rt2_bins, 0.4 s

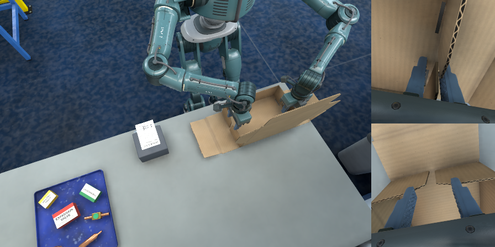R 495 -127 87, 1 0 -100, -100 -1 -1, 51. L 504 147 27, 6 0 -100, 0 100 0, 20. Base. Camera 781 -430 876, -39 13 -91, 33 94 -1

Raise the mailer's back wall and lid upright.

0 128 128 128 128 128 128 131 124 127 134 128 110 129 255 128 128 128
